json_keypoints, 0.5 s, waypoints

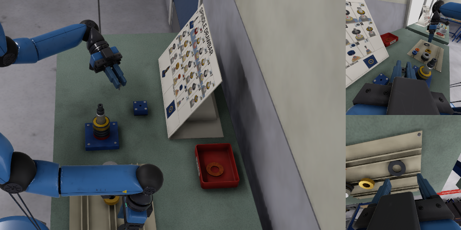R 500 -234 924, -27 0 -96, 1 -100 0, 72. L 518 259 1019, 43 -83 -34, -89 -46 0, 14. Base. Camera 451 -1014 2175, 14 69 -71, 99 -13 6
{"right": {"points": [532.7, -234.6, 1039.5, 499.7, -188.6, 924.2, 500.6, -280.4, 923.9]}, "left": {"points": [466.2, 359.2, 1059.7, 502.9, 251.1, 1019.0, 533.5, 266.9, 1019.0]}, "base": [0.0, 0.0, 0.000]}

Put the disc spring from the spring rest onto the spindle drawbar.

{"right": {"points": [522.3, -220.0, 1012.6, 508.6, -173.5, 893.7, 509.6, -265.3, 893.0]}, "left": {"points": [465.7, 359.3, 1058.9, 508.7, 254.4, 1018.2, 526.8, 263.8, 1018.2]}, "base": [0.4, 0.3, 0.000]}
